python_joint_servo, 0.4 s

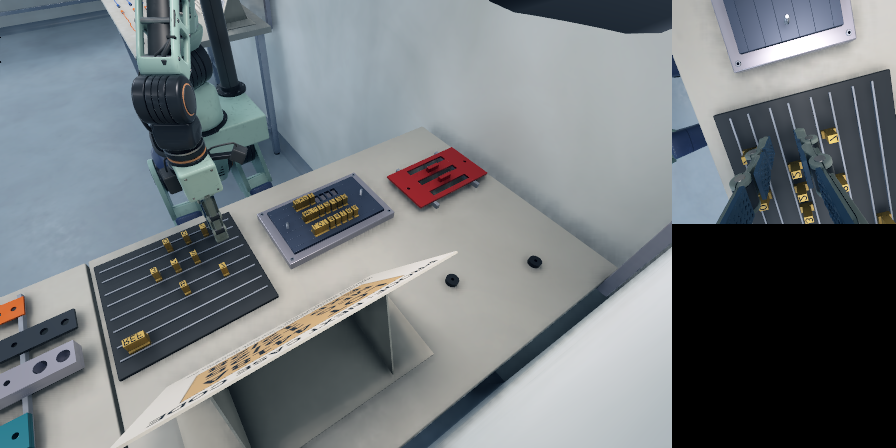R joints -30 18 -50 122 19 48 58, 403 -93 74, 0 0 -100, 100 0 0, 28. Torso joints 313. Base. Camera 920 -140 618, -54 36 -76, 54 84 1
arm.servo_j([-0.523, 0.314, -0.873, 2.129, 0.333, 0.834, 1.016])
arm.gripper.move(0.028)
torso.move(0.313)
base.move(0.000, 0.000, 0.000)

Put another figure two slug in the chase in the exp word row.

arm.servo_j([-0.357, 0.382, -0.849, 2.084, 0.386, 0.831, 0.849])
